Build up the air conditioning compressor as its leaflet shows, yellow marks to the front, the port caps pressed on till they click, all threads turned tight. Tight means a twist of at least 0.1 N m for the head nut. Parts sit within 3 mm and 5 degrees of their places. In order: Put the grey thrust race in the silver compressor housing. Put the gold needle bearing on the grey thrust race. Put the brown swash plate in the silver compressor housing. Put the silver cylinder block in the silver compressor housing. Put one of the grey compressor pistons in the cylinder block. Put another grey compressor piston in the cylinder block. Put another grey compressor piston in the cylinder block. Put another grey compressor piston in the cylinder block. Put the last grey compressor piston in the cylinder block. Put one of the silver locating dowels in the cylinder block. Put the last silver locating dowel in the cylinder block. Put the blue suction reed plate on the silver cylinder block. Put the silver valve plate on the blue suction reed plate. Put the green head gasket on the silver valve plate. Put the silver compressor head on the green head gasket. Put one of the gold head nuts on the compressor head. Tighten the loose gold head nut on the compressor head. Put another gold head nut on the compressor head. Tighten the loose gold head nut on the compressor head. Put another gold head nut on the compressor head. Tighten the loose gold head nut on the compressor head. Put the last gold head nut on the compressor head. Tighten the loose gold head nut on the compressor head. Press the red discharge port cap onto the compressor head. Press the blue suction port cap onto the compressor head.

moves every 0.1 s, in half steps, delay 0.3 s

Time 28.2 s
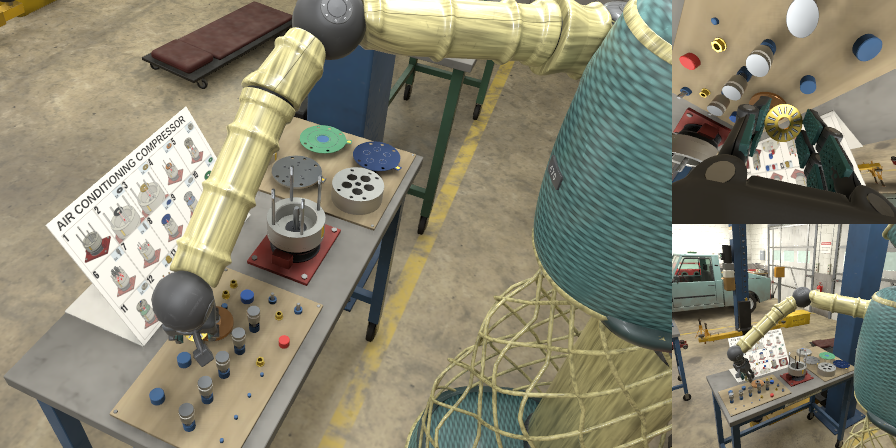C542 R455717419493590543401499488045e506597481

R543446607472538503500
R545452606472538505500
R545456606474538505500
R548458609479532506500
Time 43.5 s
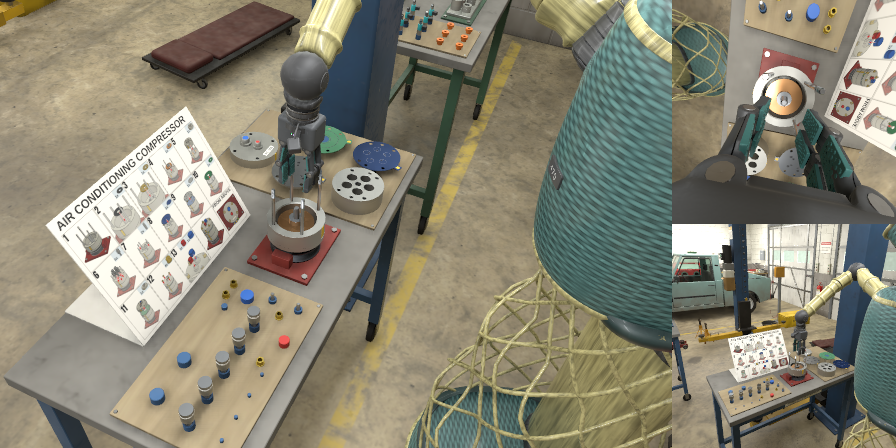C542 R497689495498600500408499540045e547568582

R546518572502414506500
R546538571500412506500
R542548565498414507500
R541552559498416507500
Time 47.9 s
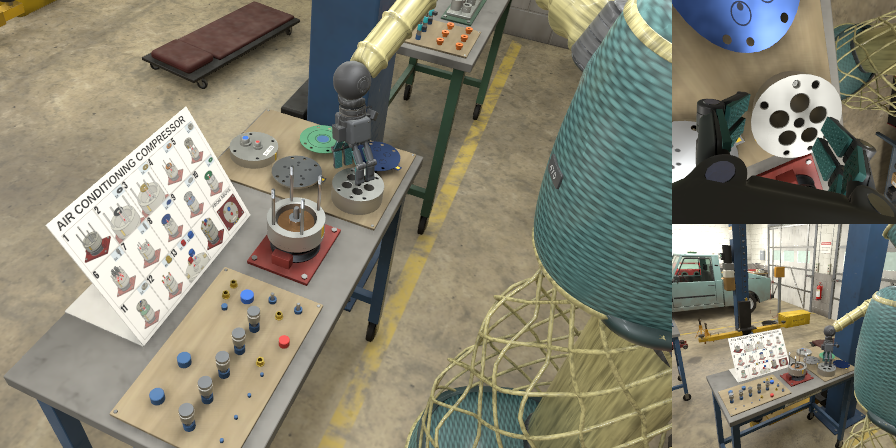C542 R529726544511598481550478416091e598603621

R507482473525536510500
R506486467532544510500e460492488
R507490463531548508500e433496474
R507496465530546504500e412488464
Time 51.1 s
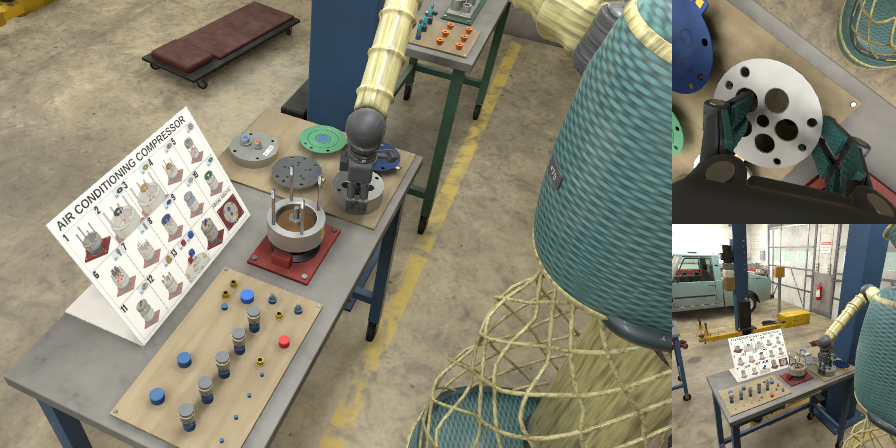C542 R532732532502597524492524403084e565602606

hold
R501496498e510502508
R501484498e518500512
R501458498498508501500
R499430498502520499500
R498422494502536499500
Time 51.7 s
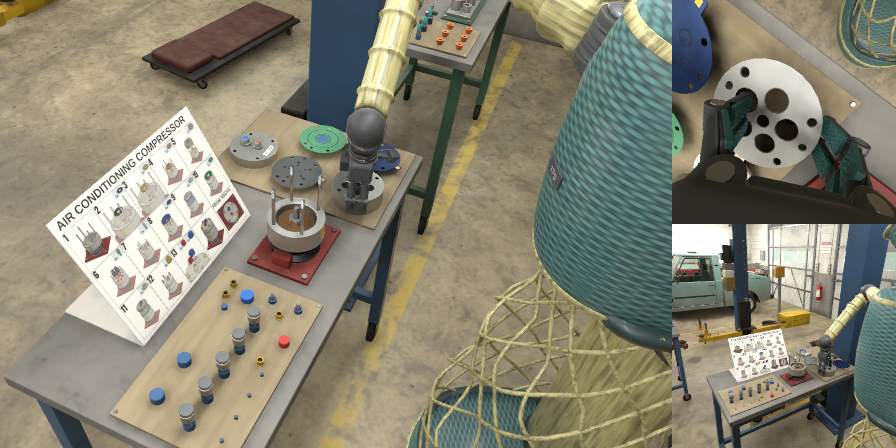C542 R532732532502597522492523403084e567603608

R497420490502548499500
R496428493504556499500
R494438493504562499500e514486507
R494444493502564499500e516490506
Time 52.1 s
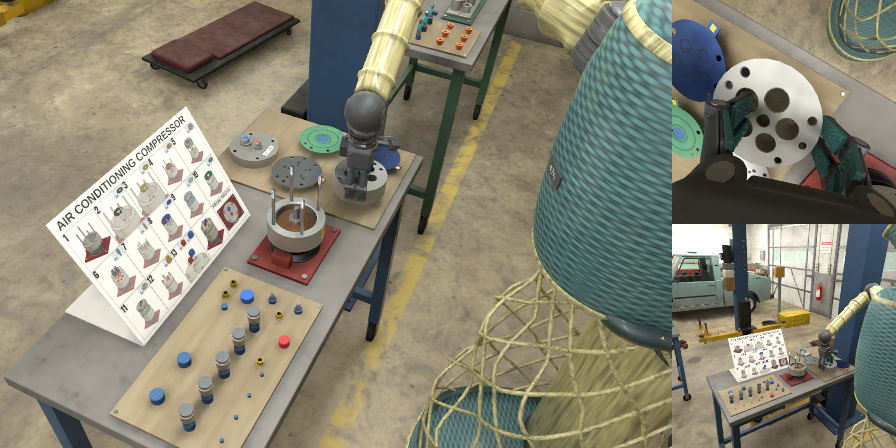C542 R532720531507598520472521406084e574598611

R492442492502564499500e516488506
R491442488502564499500e514488505
R492442486501562498500e514488505
R488444485501562498500e511490503
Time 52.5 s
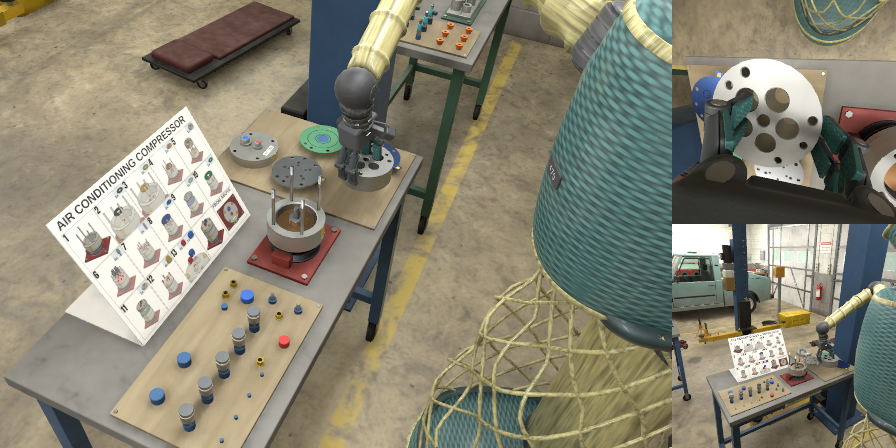C542 R531709531515598516437522426083e577596612

R486444485501564498500
R485446481501564498500
R484448479501564498500
R481450476499562498500
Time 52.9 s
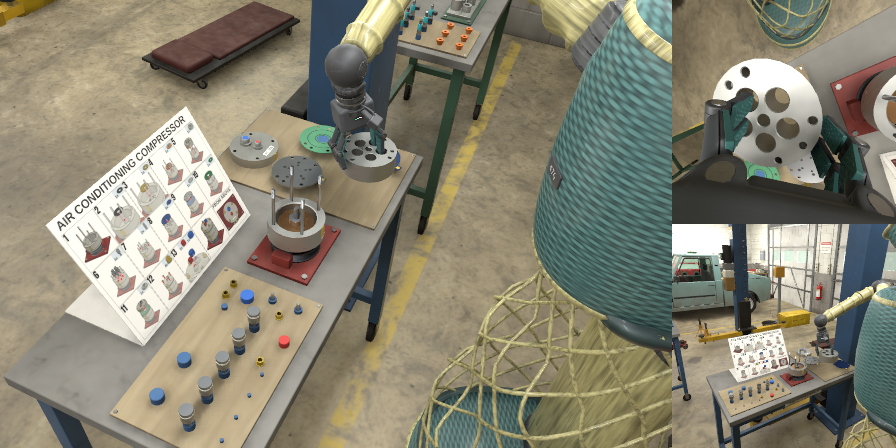C542 R529698528522597507409523465083e581594614

R476454473499562498500
R473458470499562498500
R472464466499562498500
R469468463499564498500
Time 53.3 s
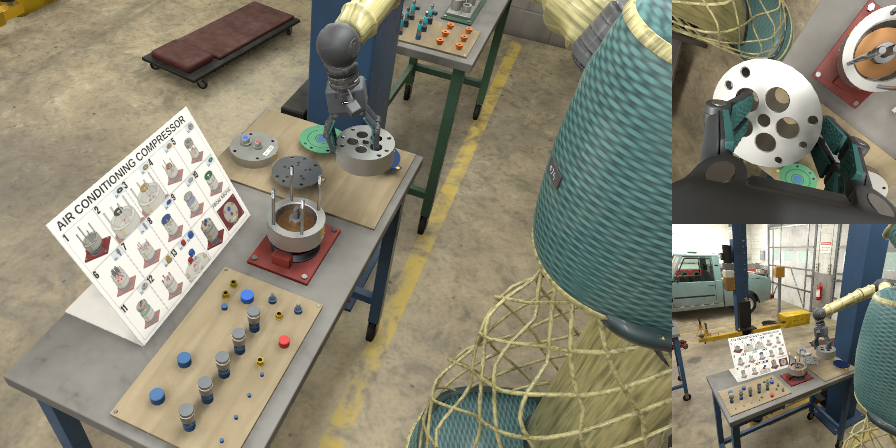C542 R525688523523597494405523519083e583591614

R467474463499564498500e485494492
R467480461499562498500
R467486461498562499500
R465488462498564499500
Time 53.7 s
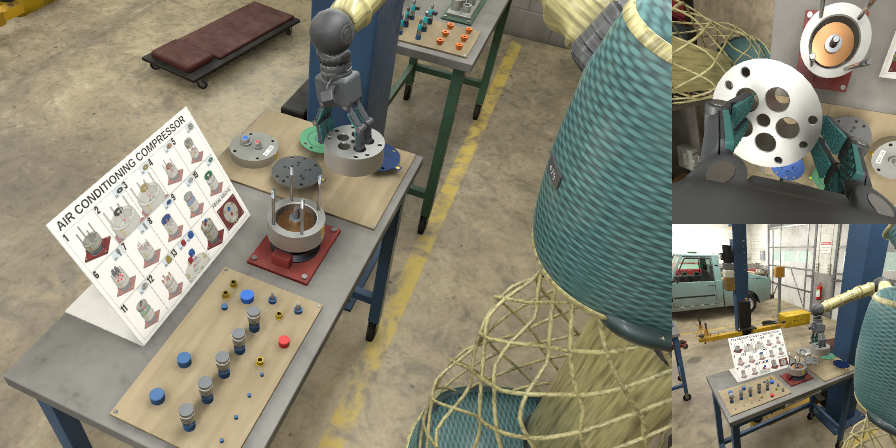C542 R518682516518597485425523562083e580589613

R467492463498562499500
R470494465498556501500
R473494468496550501500
R478494473496540499500
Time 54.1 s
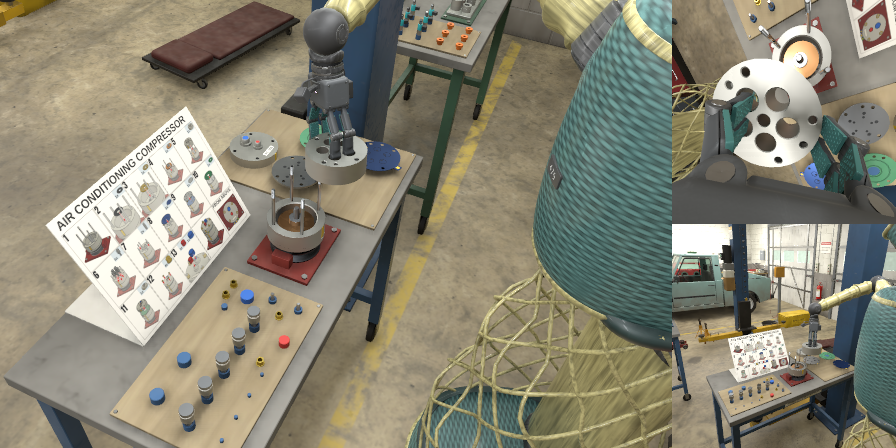C542 R512681509510597479459523588083e576587610

R484494479498530499500
R490494486498520501500
R495492491498512501500
R499492496498506501500
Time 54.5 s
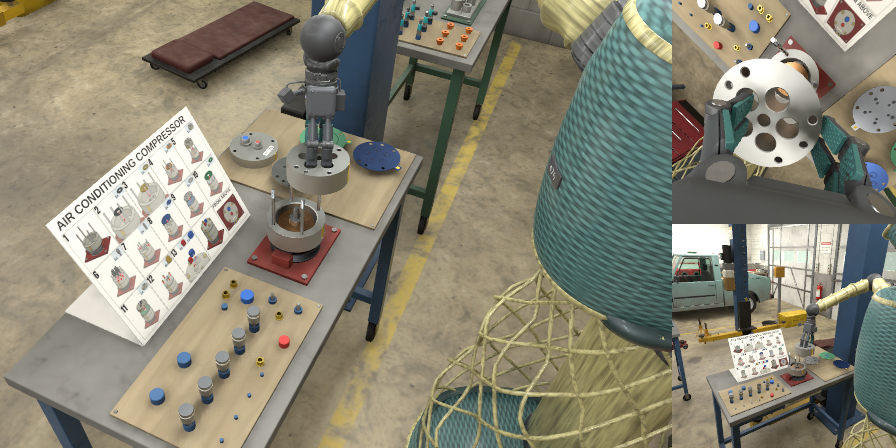C542 R506682503502597477496523597083e571584607

hold
R501490498496500501500
R501490498
R499490498
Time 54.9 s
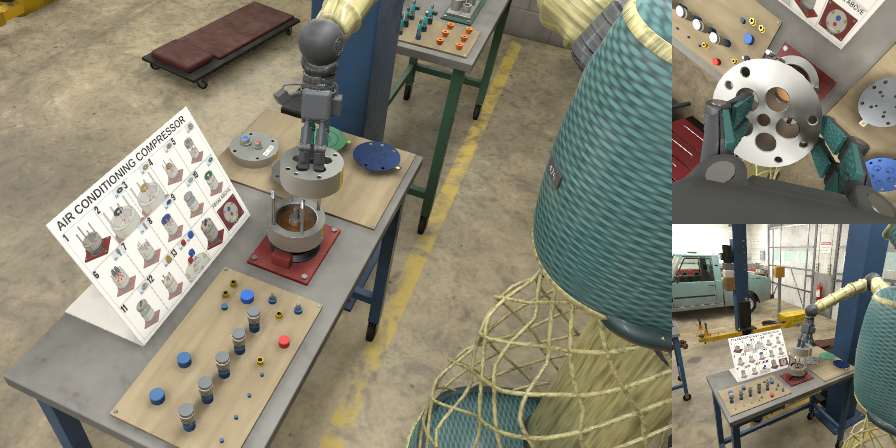C542 R504683501499597477507523597083e569583605

R491490498501500502500e497502497
R481490497503502503500e487500489
R472490495503504503500
R472490495503502503500
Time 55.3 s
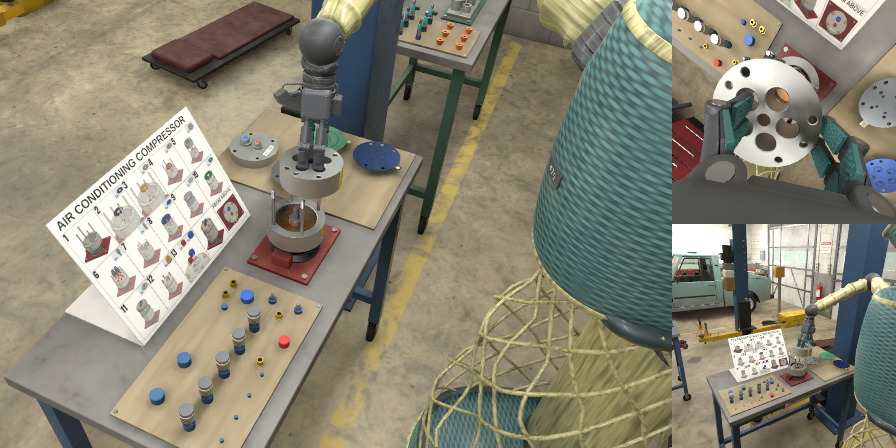C542 R504683501499597476507524597083e569583605

R482496496
R496504499
R502512499498500501500
R502516499
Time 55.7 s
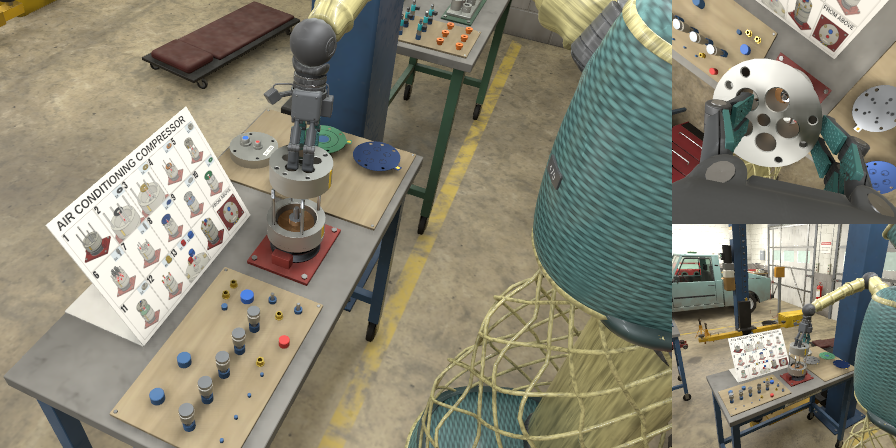C542 R498683500497598481508520598083e565582602

R501530498
R501548498
R501554498
R503554497
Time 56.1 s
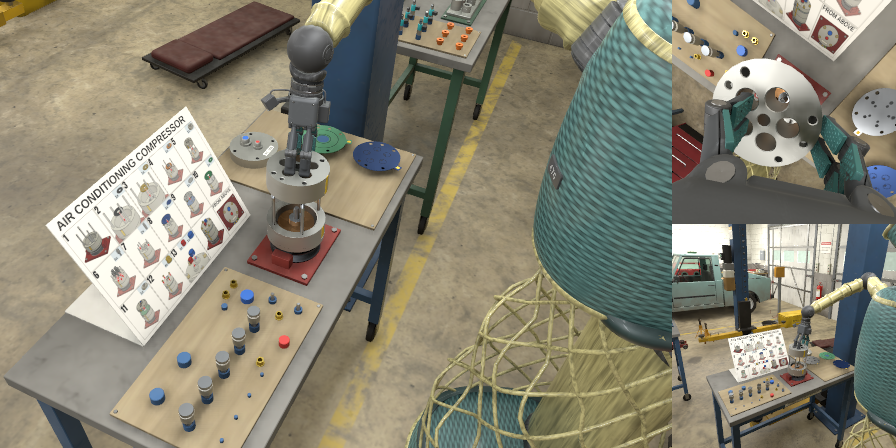C542 R497686500496598481508520598083e563583601

R503552497
R503548495e486530493
R503532495e491522496
R503516495e498512499
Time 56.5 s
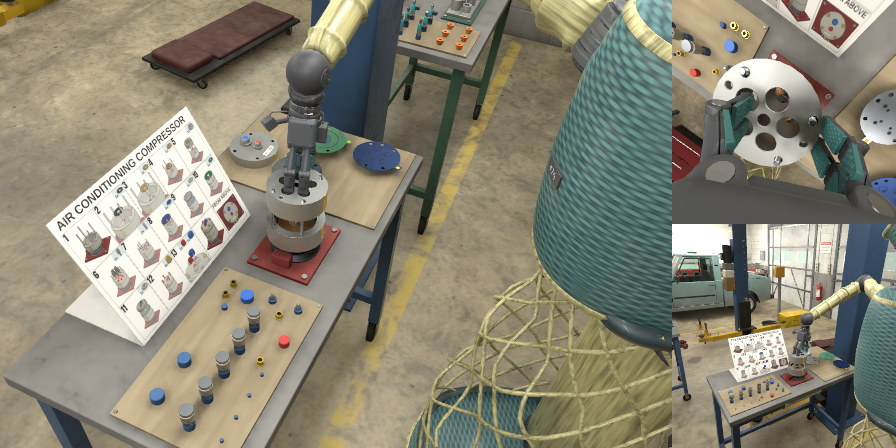C542 R497701500497598481509519598083e557588599

R503502497e502506501
Re505502503
hold
hold
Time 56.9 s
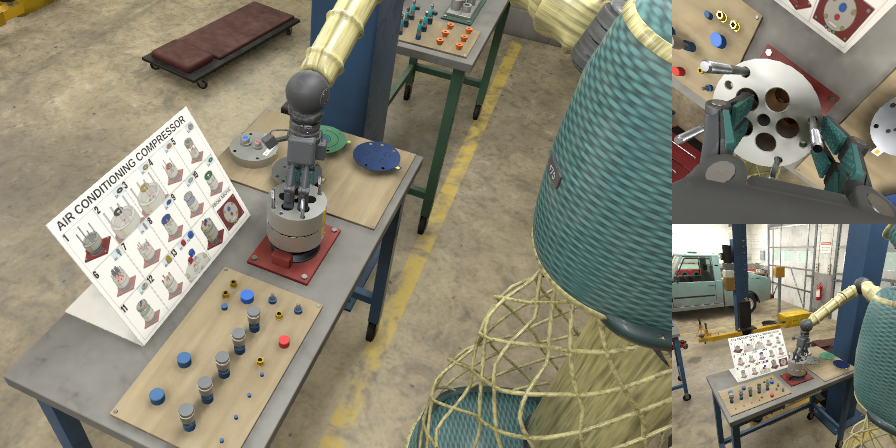C542 R497709500497598482509518598083e555591597

R502492499498500501500
hold
hold
hold
R501498498500500500510
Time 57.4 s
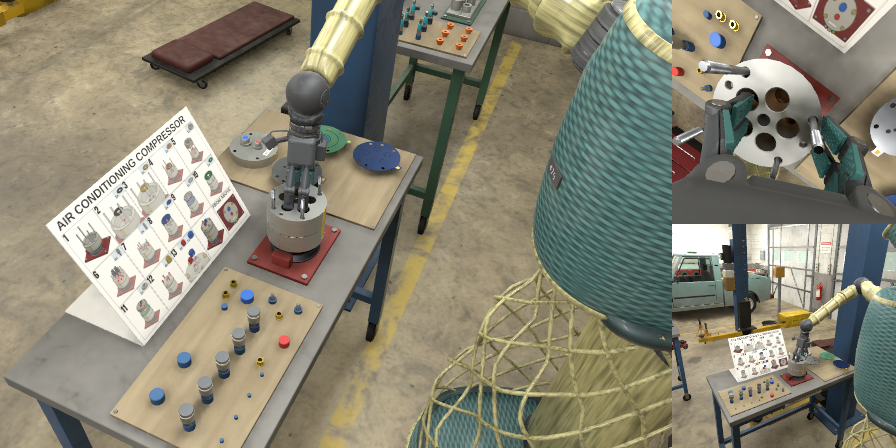C542 R497709500497598482508518598083e555591597

R501500496498500501507
R503498495
hold
hold
hold
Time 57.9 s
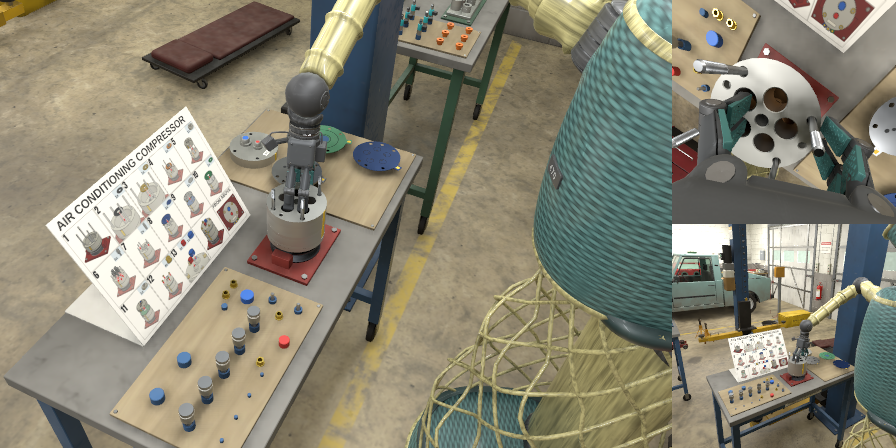C542 R497710500497598483509517598089e554591597

R503492495
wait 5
R503494497
R502494499
hold
hold
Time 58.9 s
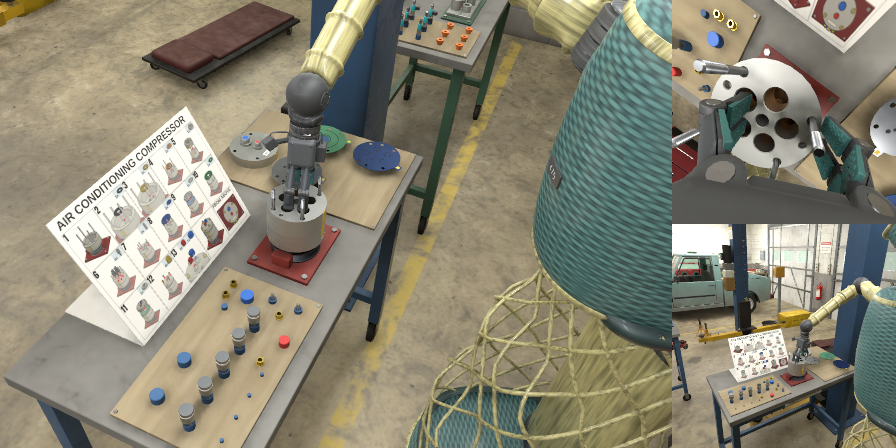C542 R497710500496598483509517598088e554591597

R503490497
R503486497
R501476498
R501466498
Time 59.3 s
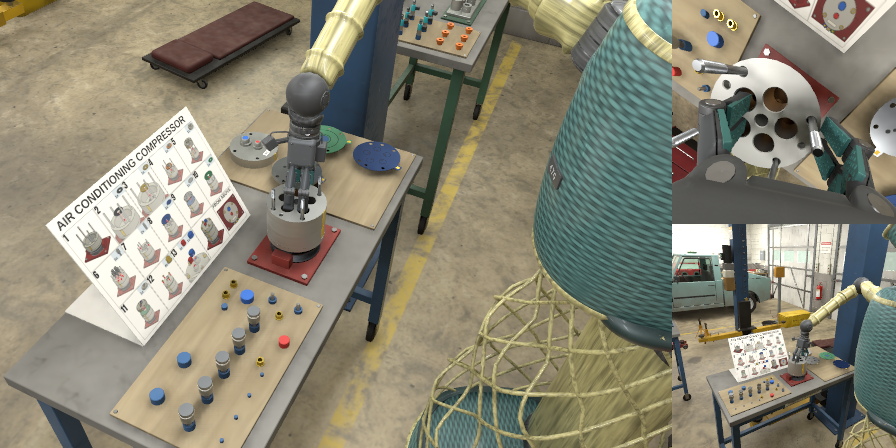C542 R497710500496598483509518598089e554591597

R503458497
R504464499
R500482500
hold
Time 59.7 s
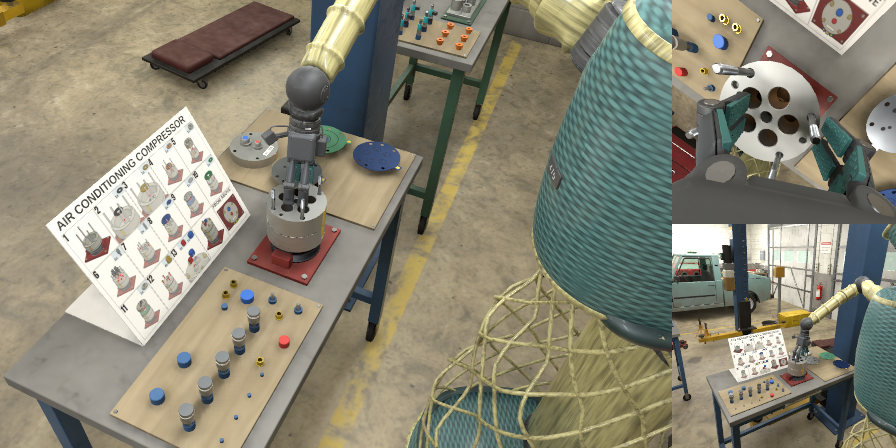C542 R497704500496598482508518598090e556588598

hold
hold
R501482496500500500460
R499462490500500500460
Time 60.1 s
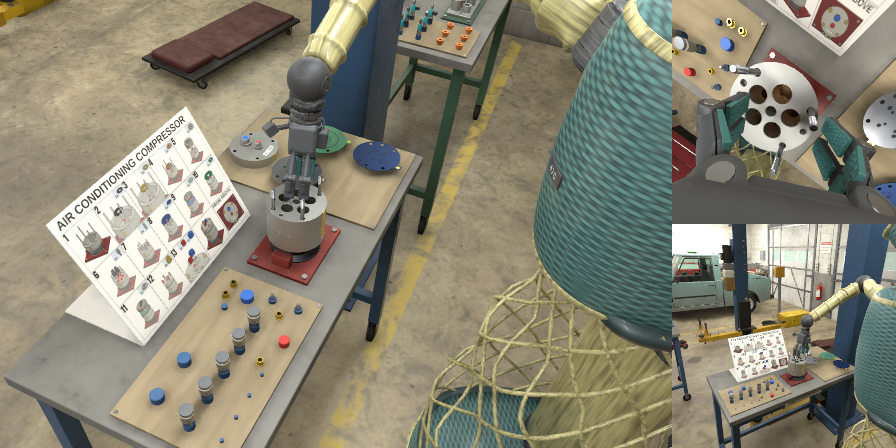C542 R497702500496598481508519598090e558587599

R494438471502498499460
R489426443504498499460
R481416389504494501469e436450432
R505494486502500501503 B500500500
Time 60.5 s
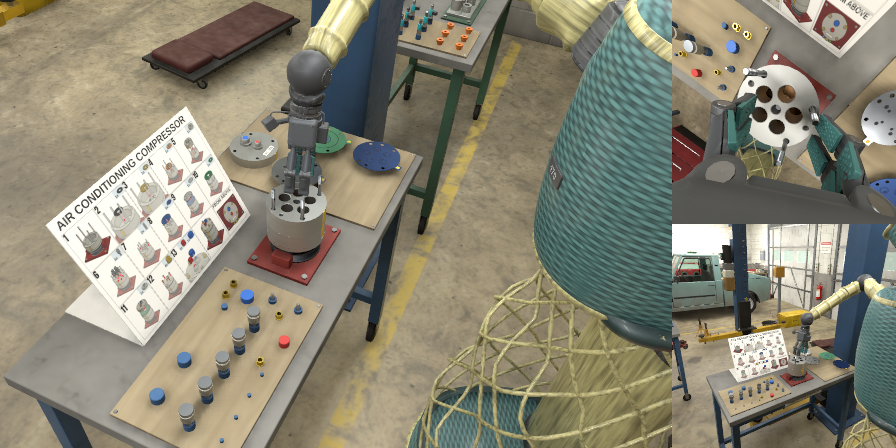C542 R497697500498598483509517598063e558585598

hold
R502496460
hold
hold
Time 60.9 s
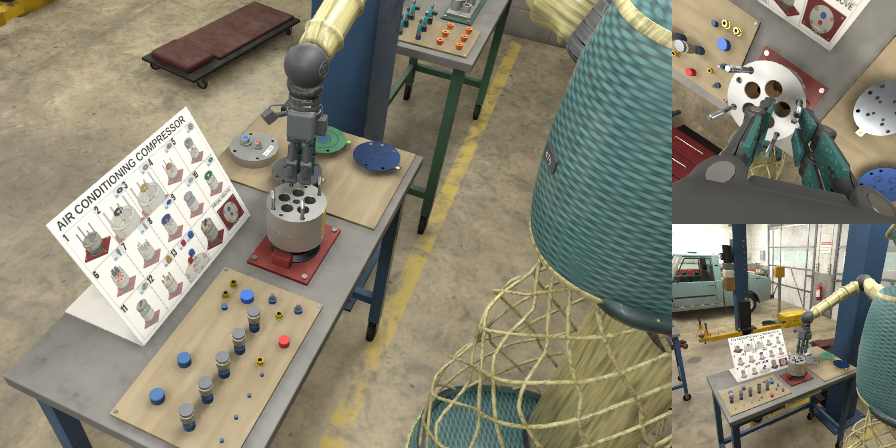C542 R498696504499598482512518598050e553582594

R500482494
R502460501
R504424507499498502500
R503392510501496504500
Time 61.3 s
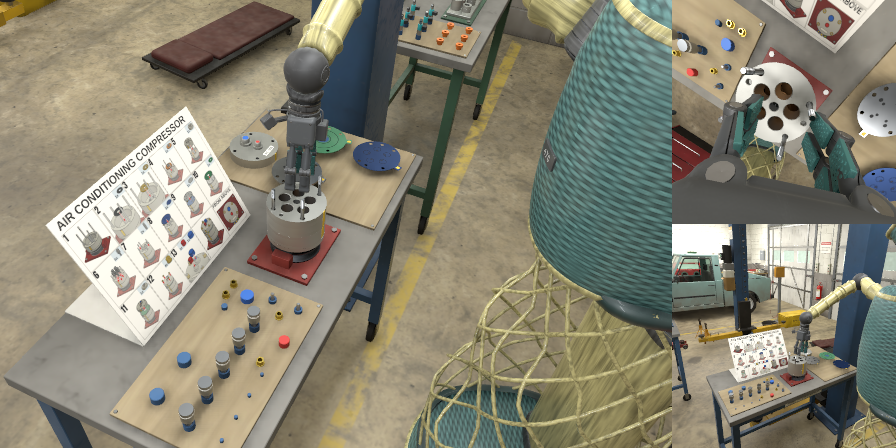C542 R497696500499599485512515598063e550581591

R501392502505496503500
R498424492508496500500e525478510
R486462473506494498500
R477494454502494499500
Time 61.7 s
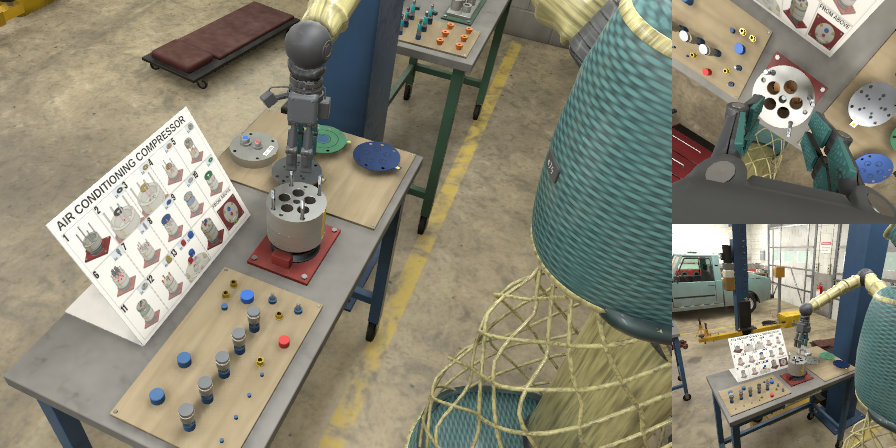C542 R498679498498599488510513599060e558575595

R474506428504492499500
R476504403504490499500
R476506390504490501500
R477510392504490501500
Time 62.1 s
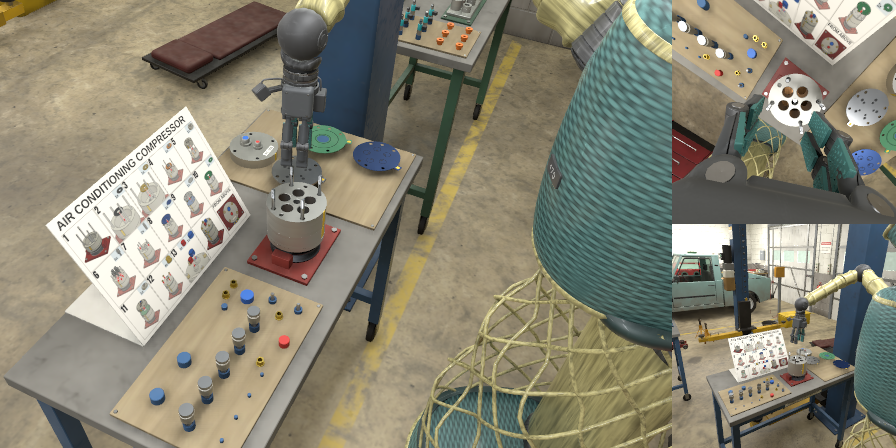C542 R495672489499600492506508599060e554569589

R475510401504490501500
R475508409504492501500e443506420
R476508419502492501500e447508419
R477510415502492501500
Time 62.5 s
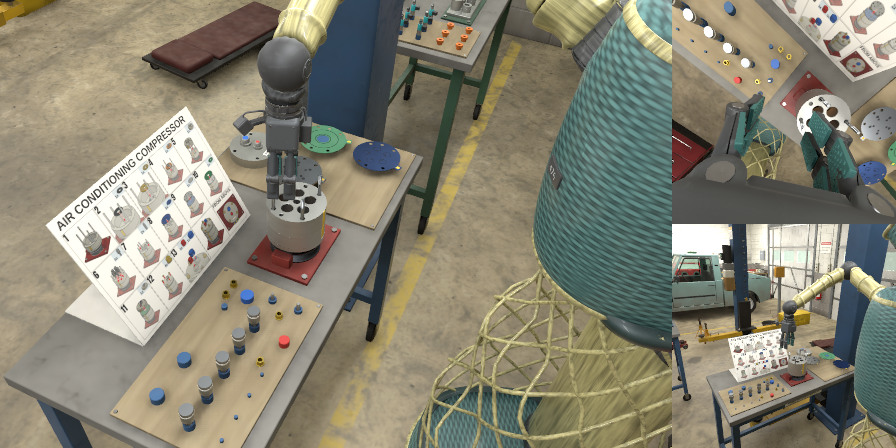C542 R489674465500600496498504600060e537566569

R477508407502492501500
R480506410502492501500
R485504438502494501500
R492504469501496502500
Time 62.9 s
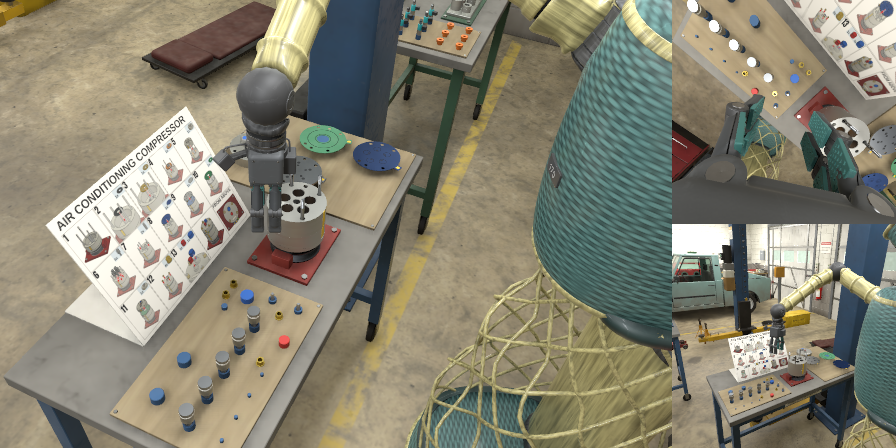C542 R484676447500600499492501600060e525567550

R495502489
hold
R501498498500500500500
hold
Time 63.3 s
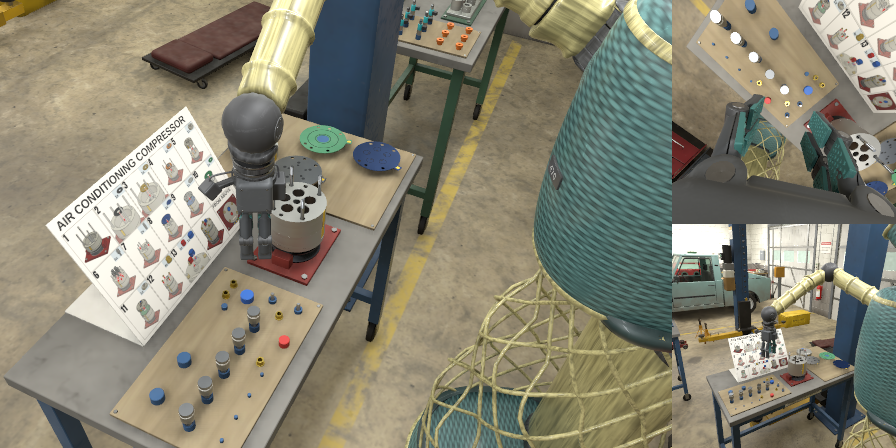C542 R481677435500600501488499599060e518568536

R501502502500500500472
R501514504500498500500
R503532503500494500500
R504562505500480500500
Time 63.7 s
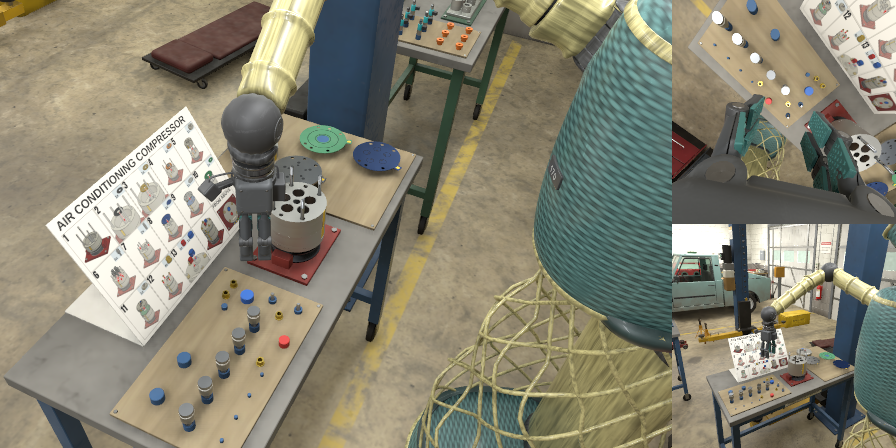C542 R481677434500600501487499599060e518568535

R504590507500464500500
R505608509498452501500
R508614512498446501500
R507600511500452500500
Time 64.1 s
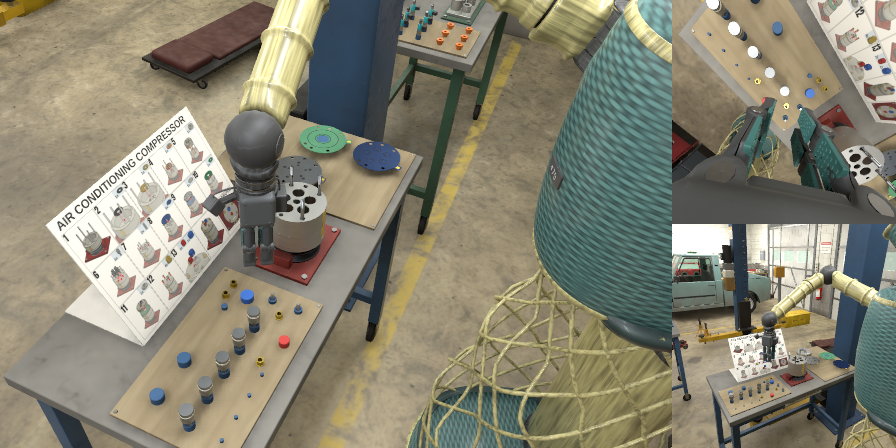C542 R481687435500600501477499597032e517572535

R506580507500462500500
R504554505500474500500
R503532503499484502500
R502514501499492502500
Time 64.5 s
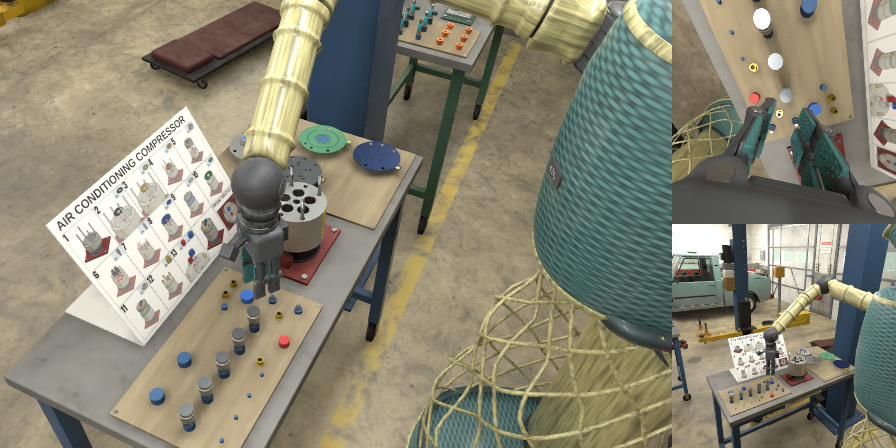C542 R482710438501600500443500582032e513587534

hold
hold
hold
hold
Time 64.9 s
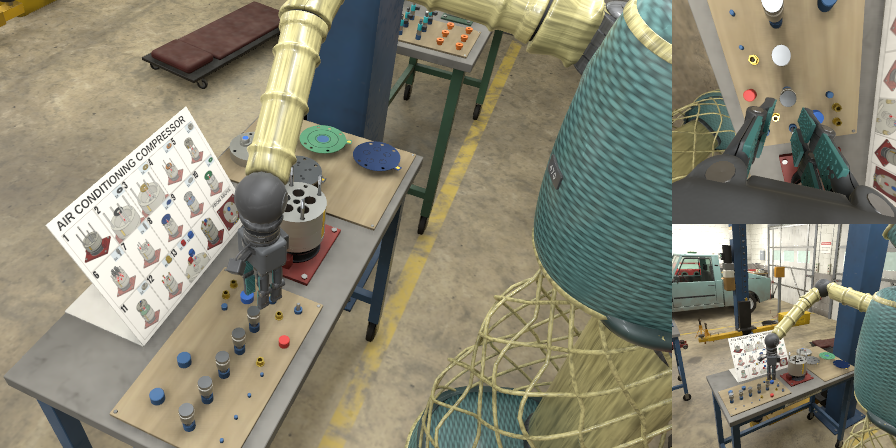C542 R483717438500600500434500575032e512592534

hold
R495508495
R489518489
R483530482
R478536481
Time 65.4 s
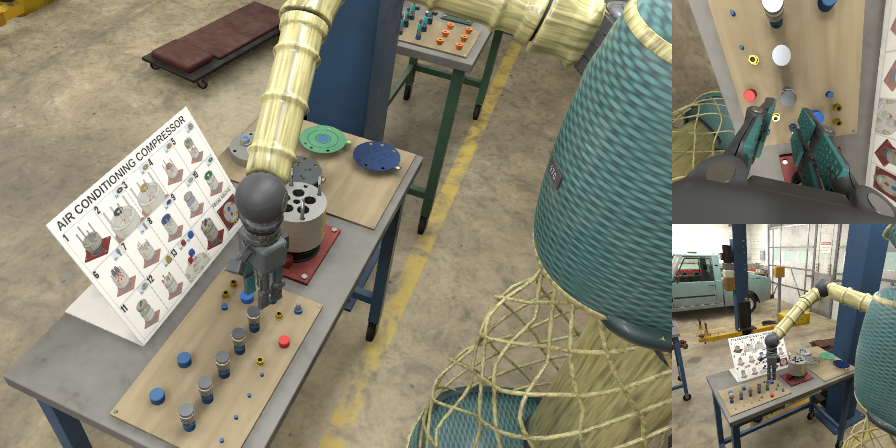C542 R483717438500600500435500576032e512592534

R486532487
R495522495500500500500
R498508501
hold
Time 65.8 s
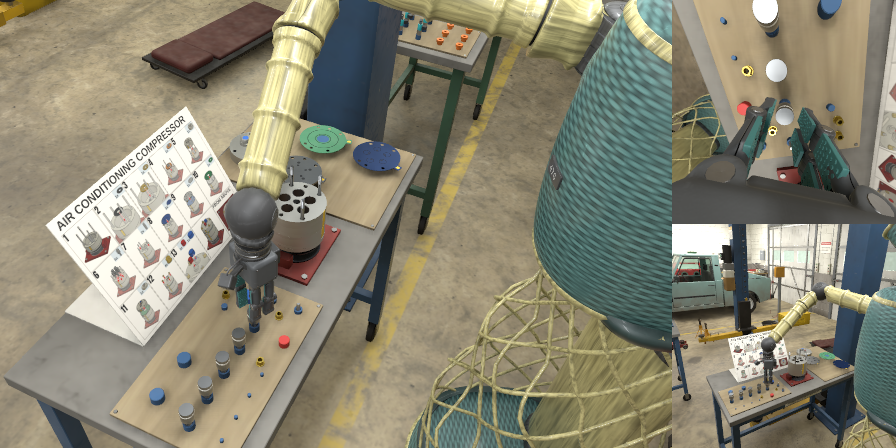C542 R479724435500600500435500576032e510597529

R502500499
hold
hold
hold
R500500500500500500468
